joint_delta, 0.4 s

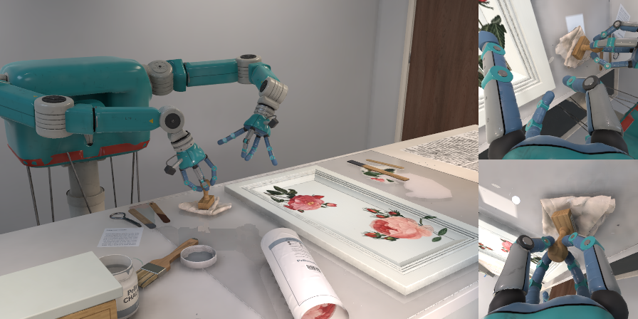R joints 89 -1 -73 56 81 -62 -83, 478 194 74, 17 39 -91, -92 39 0, 20, tips 0 -16 122, 16 0 123, 0 18 122, -18 0 122. L joints 57 86 -59 99 -57 65 -39, 455 350 128, 10 -54 -84, 50 -70 51, 22, tips 0 18 123, 93 0 112, 0 -18 123, -94 0 110. Torso joints 485. Camera 1605 -476 566, -78 54 -30, 57 82 1

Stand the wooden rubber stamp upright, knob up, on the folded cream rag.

R500500500500500500500505t500496501i504500500m500502500r497500501 L500500500500500500500501t500500499i503500496m500500500r497500497
